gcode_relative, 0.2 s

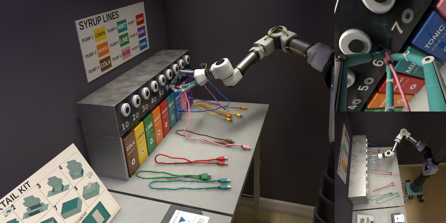R 792 -185 1115, 93 0 -38, -38 0 -93, 10, tips 0 -18 197, 6 3 197, -8 3 197. Base. Camera 143 1255 1681, 40 -82 -41, -91 -39 -10

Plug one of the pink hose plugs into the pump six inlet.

G91 G1 X4.4 Y-0.6 Z-0.7 A0.0 B0.0 C0.0 S45.2
M100 (thumb) 0.0 -1.0 0.4
M100 (middle) 0.2 0.2 -1.1
